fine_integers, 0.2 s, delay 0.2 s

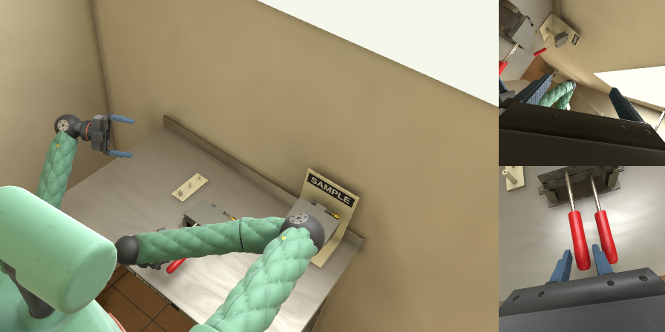R 493 187 67, 57 -1 -82, -2 -100 0, 38. L 642 461 320, 45 -89 0, 35 18 92, 110. Camera -50 -414 1348, 60 35 -72, 59 -80 10
49312,18692,6685,29868,-295,9432,3831,64202,46061,31986,14263,6652,474,10985

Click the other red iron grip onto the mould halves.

48497,18585,9439,29880,-85,9567,7832,64226,46053,31976,14264,6651,475,10985
